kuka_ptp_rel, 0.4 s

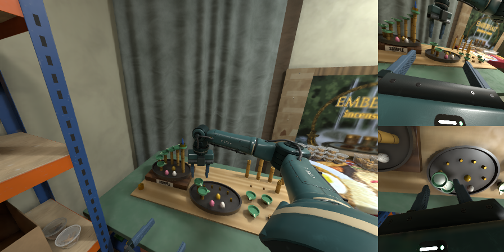R joints 81 68 -78 94 -93 94 -116, 462 -401 128, 0 0 -100, -62 -78 0, 54. L joints 28 22 -73 112 154 7 59, 344 -156 111, 33 -94 7, -94 -34 0, 110. Torso joints 354. Base. Head -38 18. Camera 103 -57 527, 75 -58 -31, -61 -79 0

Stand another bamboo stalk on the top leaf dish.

R: PTP_REL {A1 -0.62, A2 11.53, A3 1.81, A4 3.06, A5 1.93, A6 0.67, A7 1.25}
R: GRIP(55.5)
